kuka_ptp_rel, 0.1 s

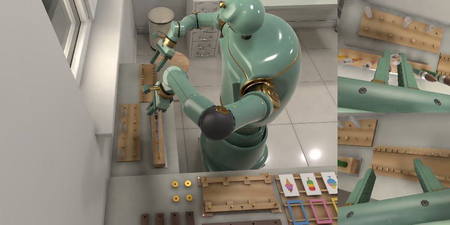R joints 43 54 -32 141 77 -95 -106, 480 -184 876, 57 34 -75, 34 -92 -17, 66. L joints 143 38 -121 128 -123 78 68, 513 156 952, 49 0 -87, 0 -100 0, 14. Torso joints 202. Base. Camera 483 788 1809, -4 -58 -81, -100 7 0

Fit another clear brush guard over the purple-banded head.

L: PTP_REL {A1 0.10, A2 0.17, A3 0.11, A4 1.63, A5 -0.68, A6 0.53, A7 1.31}
L: GRIP(0.2)
